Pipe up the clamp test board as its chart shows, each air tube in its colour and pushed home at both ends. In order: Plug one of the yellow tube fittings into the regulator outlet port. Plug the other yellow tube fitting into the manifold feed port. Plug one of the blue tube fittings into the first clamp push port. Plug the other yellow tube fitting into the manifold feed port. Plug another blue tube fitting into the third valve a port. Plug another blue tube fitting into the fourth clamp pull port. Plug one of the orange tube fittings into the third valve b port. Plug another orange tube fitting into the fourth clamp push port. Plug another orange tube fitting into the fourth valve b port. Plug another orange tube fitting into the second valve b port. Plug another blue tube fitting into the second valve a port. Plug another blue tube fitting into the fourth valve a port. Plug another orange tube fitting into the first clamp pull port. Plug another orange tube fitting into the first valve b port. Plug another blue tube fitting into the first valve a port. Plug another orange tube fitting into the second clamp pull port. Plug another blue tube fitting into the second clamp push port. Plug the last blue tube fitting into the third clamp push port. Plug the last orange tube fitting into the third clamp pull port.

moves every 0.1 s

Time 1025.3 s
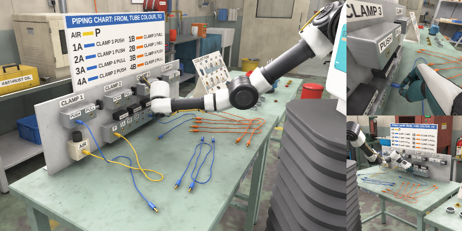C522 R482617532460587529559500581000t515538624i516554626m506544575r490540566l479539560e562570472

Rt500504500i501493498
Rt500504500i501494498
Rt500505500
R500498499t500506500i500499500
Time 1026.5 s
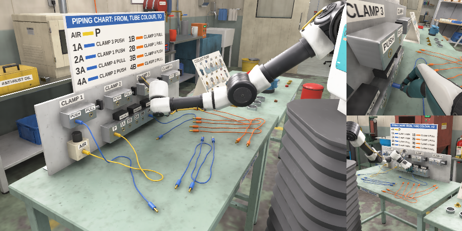C522 R481617533460587529559500581000t515546624i516552626m506544570r490540562l479539555e560567472

R492497503m501500497r500500497l500500498
Rm501500497r500501497l500500498
Rm500500497l500500498
Rm500500497r500501498l500501498
Rm500500497r500501498
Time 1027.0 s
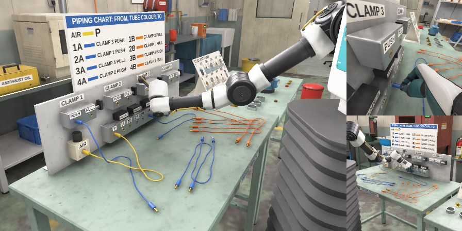C522 R481617533461587529559500581000t514547624i516553626m506544566r490541558l479540553e559566472

Rl500501499
Rm500501498r500501499l500501499
R493497500t510529483r499501499
R495496499i508466478l500501499
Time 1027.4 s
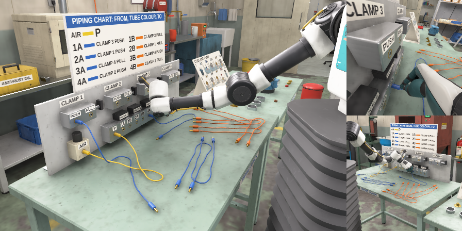C522 R482617533461587529559500581000t509552621i517548625m506546564r490542557l479541551e560567472

R496496498r500501499
R497496498r500501499
R498496497
R499496497t511527484i507467479
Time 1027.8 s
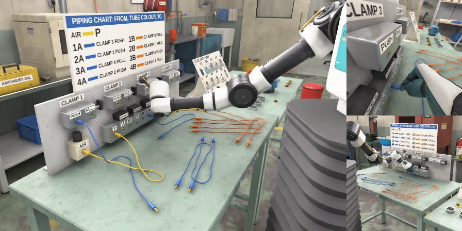C522 R482618533461587529559500581000t509555620i518545623m506547563r490543556l478542551e561569472

R499496496
R499496495
R500497495
R500497495
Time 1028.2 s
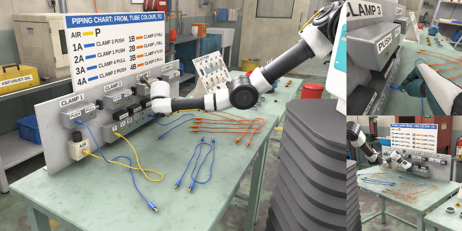C522 R483618533460587529559500581000t509555620i518544623m506547563r490543556l478542551e563570472

hold
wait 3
Rt510521488i506474483r500500501l500500501
Rt508504497i502490494m500498503r500499502l501498502
Rt505482503i497515502m500497507r500498506l501497505
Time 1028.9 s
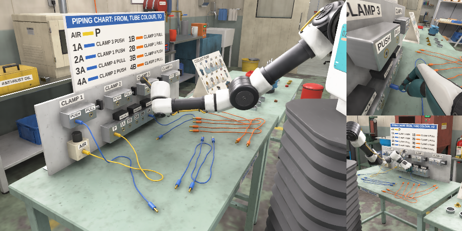C522 R483618533460587529559500581000t509555620i518544623m506546564r490542557l478541551e563570472

Rt505474504i497522502m500497510r500497507l501498507
Rt506474505i497524502r500499507l500499506
Rt506479505i497524502m500500505
Rt503492502i499508501r500500502l500500502
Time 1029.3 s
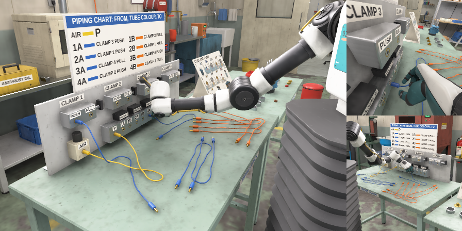C522 R482617532459587529559500581011t514530624i515568625m506544574r490540565l479539559e563570471

Rt501497501i500499501r500500501
R502498500r500500501
Ri500496500
R502495498
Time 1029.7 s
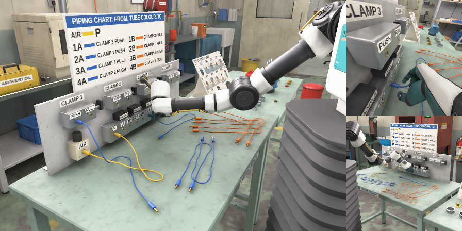C522 R483617532459587529559501581014t515527625i515568626m506544574r490540566l479539560e563570471

R504490498
R506486496
R508482495
R511479493
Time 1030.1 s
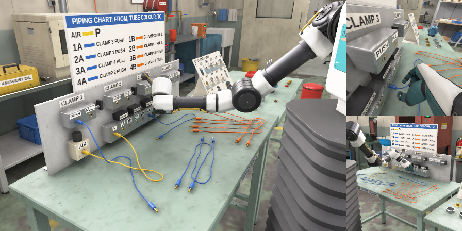C522 R484613531459587529559501581013t515527625i515567626m506544574r490540566l479539560e565573472

R515476491
R514480491
R508488494
hold
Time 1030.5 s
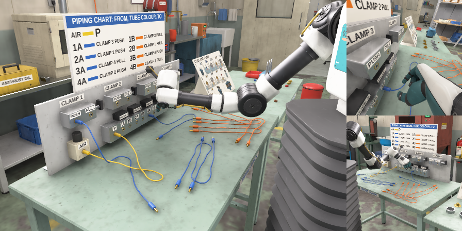C522 R489606528459587529559501581013t515527625i515567626m506544574r490540566l479539560e570576471

hold
hold
R500499499500496500500
R499500498499491500500
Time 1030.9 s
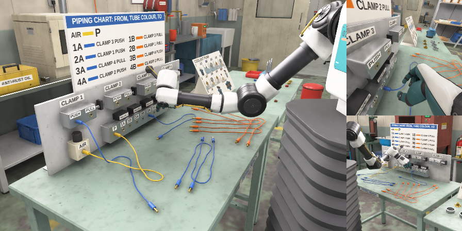C522 R489606528459587528557500582013t515527625i515567626m506544574r490540566l479539560e570577472

R498502498498487499500
R497503497498484499500
R496503497498481499500
R496503496498481499500
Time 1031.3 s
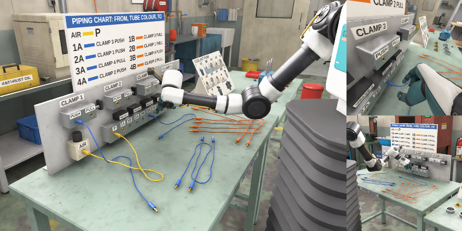C522 R487608527456588516538502593013t515527625i515567626m506544574r490540566l479539560e575580474

R496503495498481499500
R497503495498481499500
R497503495498481500500
R497503495498481500500
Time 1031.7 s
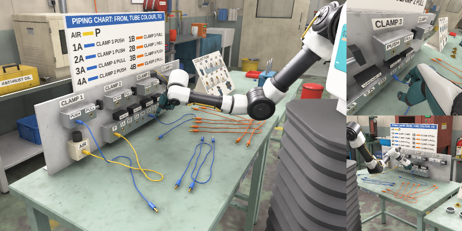C522 R485610525455589503515504599013t515527625i515567626m506544574r490540566l479539560e581582477

R498503495499481500500
R498503494499482500500
R498503494499481500500
R498503494499481500500
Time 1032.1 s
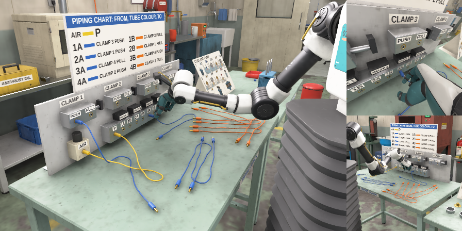C522 R484612522456589488485506599013t515527625i515567626m506544574r490540566l479539560e586583482

R499503493500481501500
R499503493500481501500
R500503492500481501500
R500501492500481501500
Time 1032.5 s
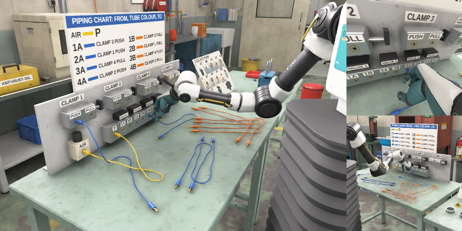C522 R483614519461589476459506591013t515527625i515567626m506544574r490540566l479539560e590583486

R500502492500481501500
R499502492500481502500
R499504492500482502500
R500504493500482502500
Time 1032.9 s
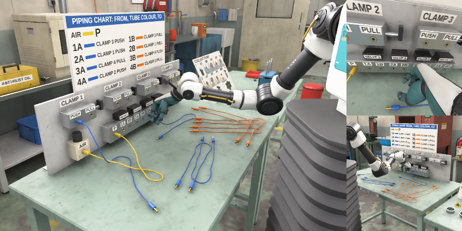C522 R483616516467588466436505577013t515527625i515567626m506544574r490540566l479539560e593582491

R499505493500482503500
R499506493500482503500
R498508494500483503500
R498509495500485503500
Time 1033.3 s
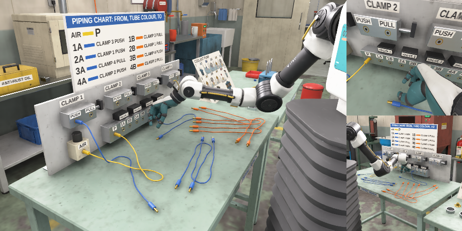C522 R482619513473587459419503558013t515527625i515567626m506544574r490540566l479539560e593580494

R498508497500489502500
R499506498501492502500
R499502498
hold
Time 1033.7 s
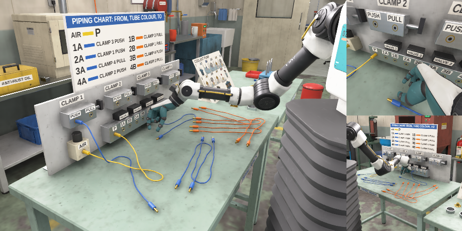C522 R481623512476587456412500547013t515527625i515567626m506544574r490540566l479539560e591579495

hold
hold
R502505500500499500500
R503511500
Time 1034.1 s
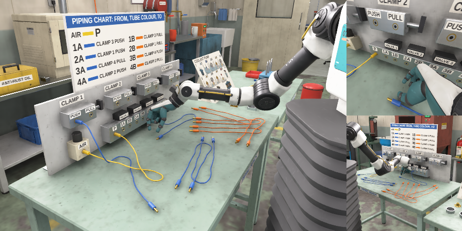C522 R482624512477587456412500547013t515527625i515567626m506544574r490540566l479539560e591579495

R502512500
R501508499
R501505499
R501503499
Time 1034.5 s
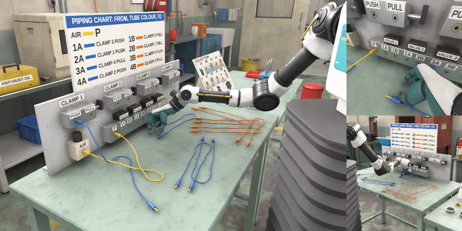C522 R482628512477587456412500547013t515527625i515567626m506544574r490540566l479539560e591579494

R501501499
R501501499
hold
hold
Rt499505500i500494500
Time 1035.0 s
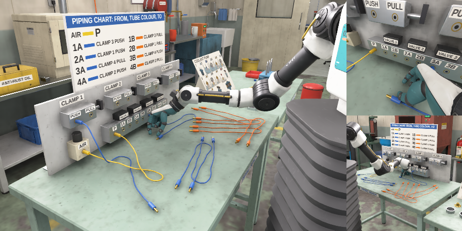C522 R482629512476587456412500547013t516527625i515567626m506544574r490540566l479539560e590579494

hold
Ri501493500
Rt499506500i501493500
Rt499506500i501493500
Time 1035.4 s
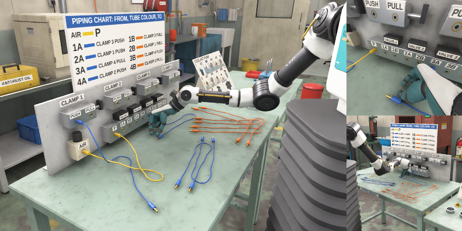C522 R482629512477587456412500547006t516531625i516559626m506544574r490540566l479539560e590579494

Rt499506500i501493500
Rt499507499i501493499
Rt498507499
Rt498507499
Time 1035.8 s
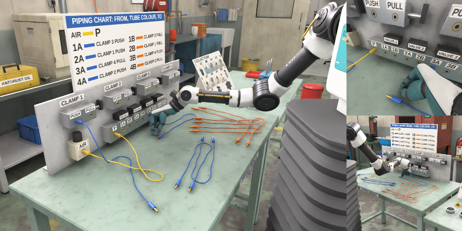C522 R482629512477587456412500547000t517537625i517551625m506544574r490540566l479539560e590579494

Rt498506500
Rt499505498i501495499m500500499
Rt499509496i501490497m500500497r500500497l500500498
Rt499513495i502487495l501500497
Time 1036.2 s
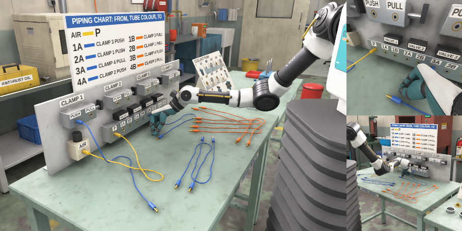C522 R482629512476587456412500547000t517540624i517550625m506544573r490540565l479539559e590579494

Rm500500497r500500497
Rm500500497r500500497l501501497
Rm500500497r500500497
Rm500500497r500500497l500500498
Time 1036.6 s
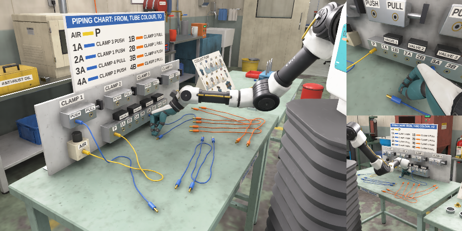C522 R482629512476587456412500547000t517540625i517550625m506544568r490540561l479540555e590579494

Rm500500497r500500497l500500498
Rm500500497l500500498
R501498499m500500497r500501497l500501498
R501497499m500500497l500501498
R501496499
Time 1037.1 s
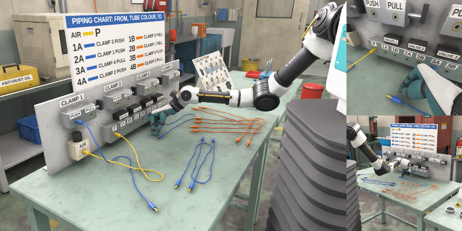C522 R482629512477587456412500547000t516540625i517550625m506544565r490541557l479540552e590579494

R501494499m500501498r500501499l500501499
R500493499l500501499
R500492499r499501499
R500492499r499501499
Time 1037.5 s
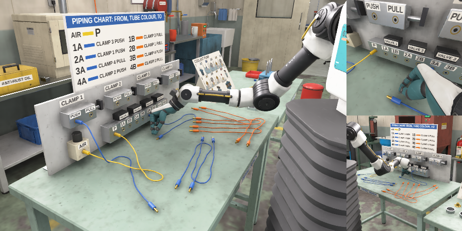C522 R482627512477587456412500547000t516540625i517550625m506545563r490542556l478542551e591579494

R504493500500502500500r500502499
R508495500500505500500
R514495502500509500500r500501500
R518494503500512500500
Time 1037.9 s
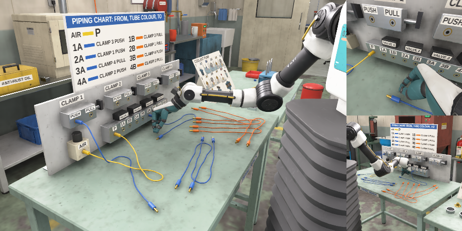C522 R484625513474587458415500553000t516540625i517550625m506545563r490543556l478542551e595581495

R522493504500514500500
R522494503500515500500
R522495503500516500500
R521495502499516500500
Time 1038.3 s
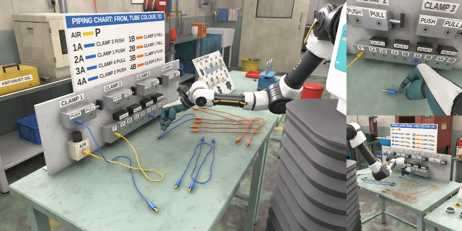C522 R493623515465587464428500570000t516540625i517550625m506545563r490543556l478542551e606583496

R522496502499515500500
R522496502500515500500
R521497503500516500500
R521497503500516500500
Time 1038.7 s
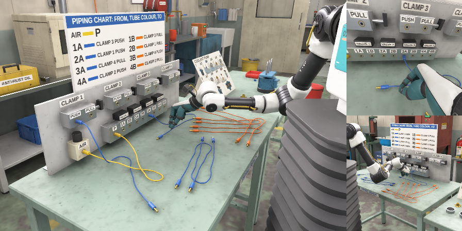C522 R502622517458587472446500584000t516540625i517550625m506545563r490543556l478542551e615585495

R522498503500516500500
R522499503500515500500
R521500503500515500500
R520500502500515500500
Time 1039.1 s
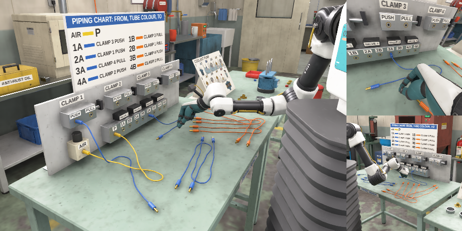C522 R510622519453586482465500594000t516540625i517550625m506545563r490543556l478542551e622586493

R520501502500516500500
R521501502500516499500
R521501503500516499500
R520502503501515500500
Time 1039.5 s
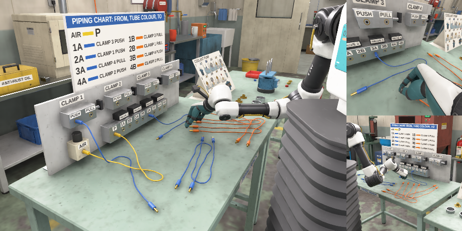C522 R519623521450587493488501599000t516540625i517550625m506545563r490543556l478542551e626587490

R519503503501514500500
R516502503500513500500
R513502502500511500500
R510502501500509499500
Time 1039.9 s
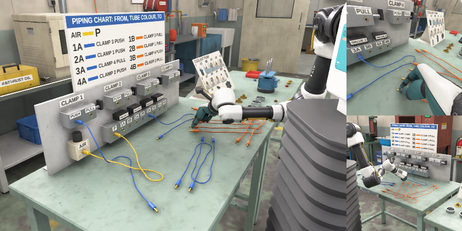C522 R525624522450586502504500600000t516540625i517550625m506545563r490543556l478542551e628589487

R507501500500505499500
hold
hold
hold
R499499499
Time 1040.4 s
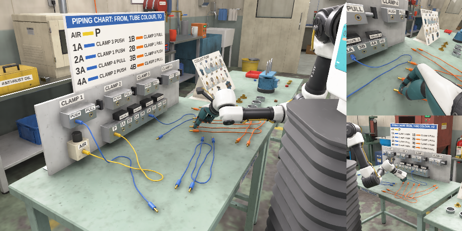C522 R528625523450587505511500599000t516540625i517550625m506545563r490543556l478542551e629589486

R498498499t500511496
R494493497500496500500t500506497i501495498m500499502r500499502l500499501
R488488496500492500500t499495499i499507500m500500506r500499504l501498506
R482485494501487499500t499487500i498516501m500499510r500496507l501498505
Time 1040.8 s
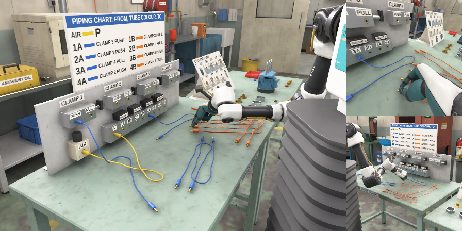C522 R524622522450587501503500600000t516539624i516553625m506544567r490542559l479540554e628589487

R478484493501483499500i498515500m500499509r500498507l501499507
R477488492500482499500r500499505
R477492492499481498500t500496500m500500502r500501503l500500502
R477496493499481498500r500500502l500500501
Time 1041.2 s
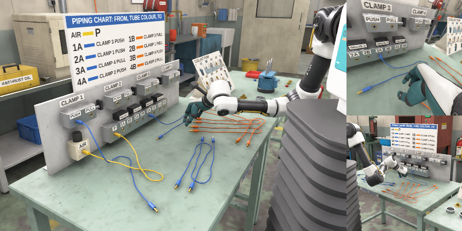C522 R515618519454588489477501597012t515527624i515566625m506544574r490540565l479539559e624587491

R477498492499481499500i500501500
R477499492499482499500
R477498492499482499500
R478498492499482500500
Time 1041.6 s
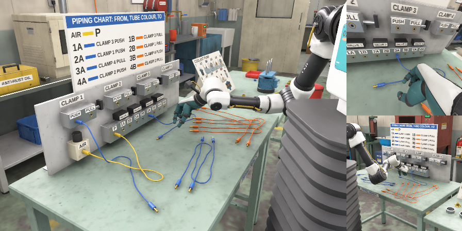C522 R506618515460588476453503588013t515527624i515567625m506544574r490540566l479539559e618586494

R479499492500481500500
R479498492500481501500
R479498491500482501500
R479500490499482502500
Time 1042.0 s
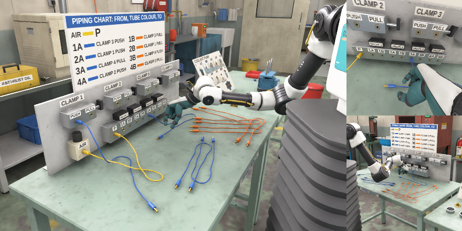C522 R497618512467588466431502572013t515527624i515567625m506544574r490540566l479539559e611584496

R480502490499482502500
R483504491500483502500
R486505492500486502500
R490507493500489502500
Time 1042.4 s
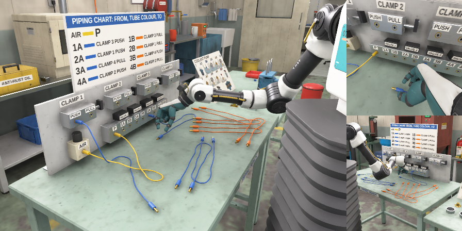C522 R490621508473587458416501555013t515527624i515567625m506544574r490540566l479539559e603583496

R494506494500492501500
R497503496500495501500
hold
hold
hold
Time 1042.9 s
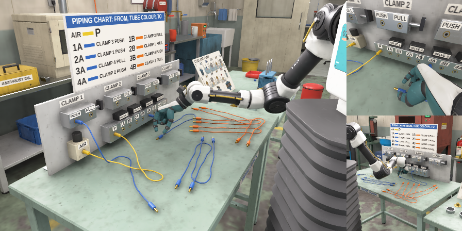C522 R489623507475587457413500550013t515527624i515567625m506544574r490540566l479539559e601582495

R502506501500501500500
R503512502500502500500
R502512502
R501507501
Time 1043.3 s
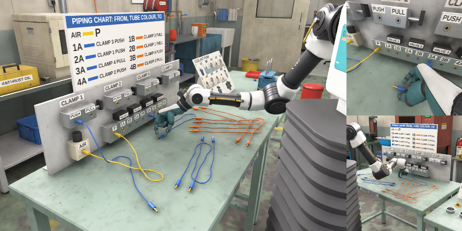C522 R490627508474586457414500551013t515527624i515567625m506544574r490540566l479539559e601583494

R501505500
R501504499
R501502499
R500500499
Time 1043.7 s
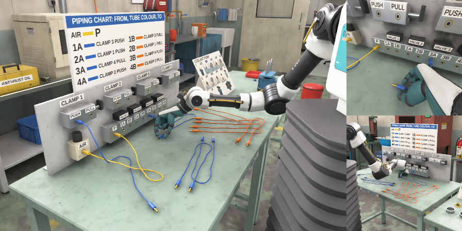C522 R490629508474586457414500551013t515527624i515567625m506544574r490540566l479539559e601583494

hold
hold
R501500499t499505500i500496500
hold
Ri500495500
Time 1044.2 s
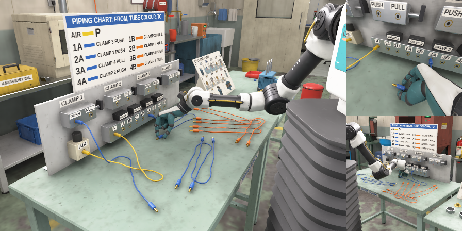C522 R490629508474586457414500551009t516530624i515563625m506544574r490540566l479539559e601583494

Rt499505500i500495500
Rt499505500i500495500
Rt499505500i501495500
Rt499505500i501495500
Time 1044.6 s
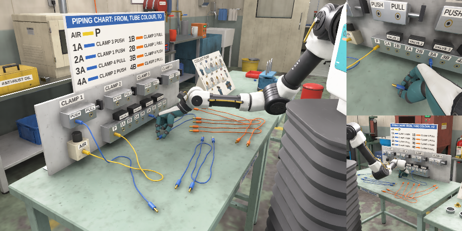C522 R490629508474586457414500551002t516533625i516558626m506544574r490540566l479539559e601583494

Rt499506500i501495500
Rt499504499i500497499
R500501499t499509497i501493497m500500498r500500498l500500498
Rt500513495i502489495m500500497r500500497
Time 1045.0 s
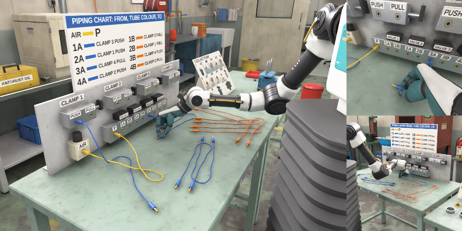C522 R490629508474586457414500551001t517535625i516556625m506544573r490540565l479539559e601583494

Rm500500497l501500497
Ri502489496m500500497r500500497
Rm500500497r500500497l501500498
Rm500500497l500500498
Rm500500497r500500497l500500498
hold
Rt500513496m500500497r500501497l500501498
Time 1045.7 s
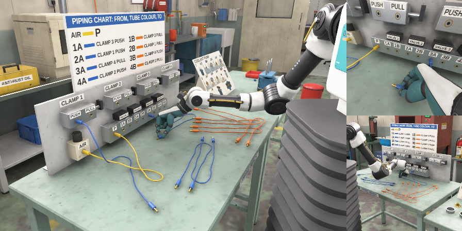C522 R490629508474586457414500551000t517535625i517556625m506544568r490540560l479539554e601583494

hold
Rm500500497r500501498l500501498
hold
hold
Rm500501498r499501499l500501499
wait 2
R500499499r500501499
R500498499
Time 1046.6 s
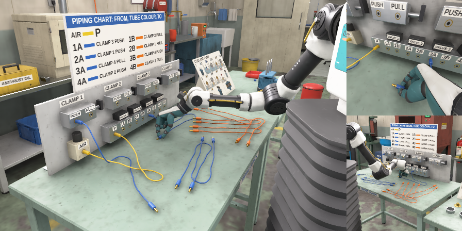C522 R490629508474586457414500551000t517535625i517556625m506545562r490542556l478542551e601583494

R500497498
R500496498t500509498i500492498r500501500
R501494498t500506499i500495499m500500501
R501493499m500499503r500500502l500499501
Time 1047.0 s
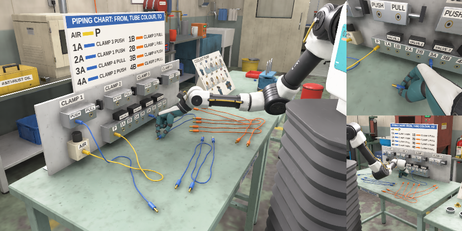C522 R490628508474587457414500551000t516536625i516557626m506545562r490543556l478542551e601583494

R501492499i501494498l500499502
R501492499500501500500t501506498m500499503r500499502
R505493501500503500500
R510494502500506500500
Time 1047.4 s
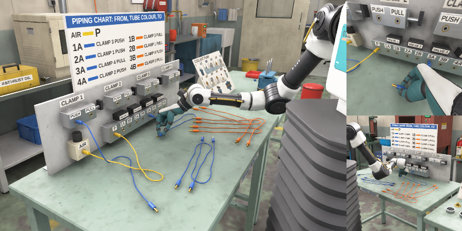C522 R490626508473586457415500553000t516536625i516557626m507544566r490542558l478541553e602583495

R516494503500511500500
R519493504500514500500
R521493505500515500500r500500501l501500501
R521494505500515500500t501508498i501492498l501500500
